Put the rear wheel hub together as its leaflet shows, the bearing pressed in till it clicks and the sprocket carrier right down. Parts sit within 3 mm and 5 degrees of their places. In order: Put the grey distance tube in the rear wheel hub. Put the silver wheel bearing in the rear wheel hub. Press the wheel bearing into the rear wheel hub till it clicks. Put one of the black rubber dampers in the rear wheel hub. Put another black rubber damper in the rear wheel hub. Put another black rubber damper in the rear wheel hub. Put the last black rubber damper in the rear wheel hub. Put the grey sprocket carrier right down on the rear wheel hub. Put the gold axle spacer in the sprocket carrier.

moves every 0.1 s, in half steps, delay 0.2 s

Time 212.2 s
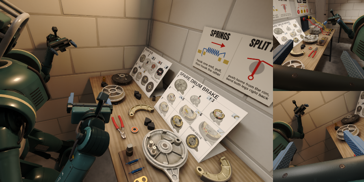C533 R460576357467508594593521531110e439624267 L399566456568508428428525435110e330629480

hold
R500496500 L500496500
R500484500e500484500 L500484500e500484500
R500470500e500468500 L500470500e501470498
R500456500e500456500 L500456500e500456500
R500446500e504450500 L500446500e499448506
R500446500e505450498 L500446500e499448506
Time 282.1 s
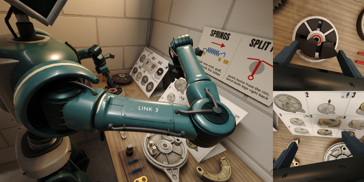C533 R560579390532591526563500422102e540551303 L460613451533594512540498408089e378587470

L496544499
L500532500
L500516500
hold
hold
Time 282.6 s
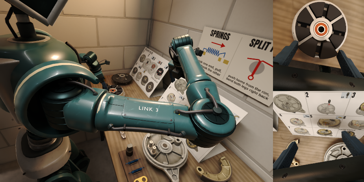C533 R560579390532591526563500422102e540551303 L455623450532594512539498408089e367585468

L500508500505500489500
L502516501509500480500
L500514500509500480500
L500510497506500487500
L498506496502502494500
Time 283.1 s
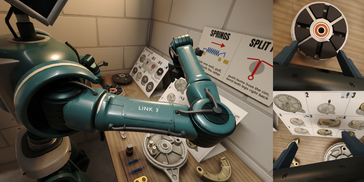C533 R560578390532591526563500422102e540551303 L455625450541590516539498408089e363584466

L495504497
L497502498
L498504499
L500506500499500502500
L499504504498500506500
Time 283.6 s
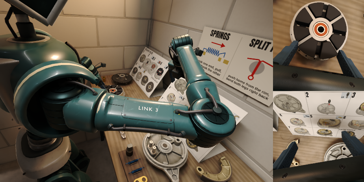C533 R560578390532591526563500422102e540551303 L454627449545588517538498408089e359582465

L500508503495500514500
L504508501493500517500
L504510501494500515500
L504508501495500511500
L502504501
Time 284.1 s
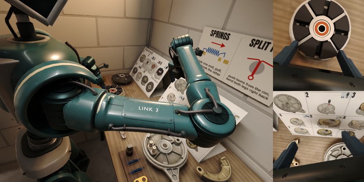C533 R560579390532591526563500422102e540551303 L455628450536592513538498408089e363585466

hold
hold
L500500500500500500514
L500500500500500500512
hold
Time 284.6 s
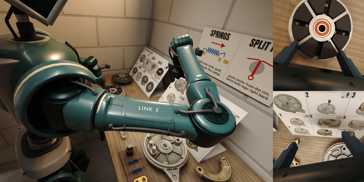C533 R560578390532591526563500422102e540551303 L455629450533594512538498408090e366587466

hold
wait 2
L500480500500498500500
L503462507501494498494
L512460535504480498500
L522472569504468498487
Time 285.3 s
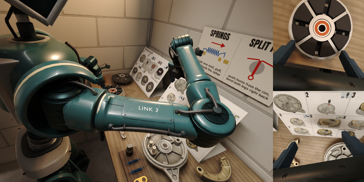C533 R560579390532591526563500422102e540551303 L455628450533594512539498408101e366587466

L531486598503458495500
L534496612503452495494
L536500619503450495500
L535498620506452495497
L533498619508452496500
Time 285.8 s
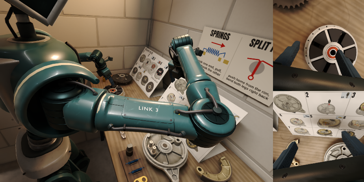C533 R560579390532591526563500422102e540551303 L461622469530592524564499423081e372587468

L535498617508452496500
L535500617508454496500
L536500616507456497500
L531500605507460497500
L527500590507464497500
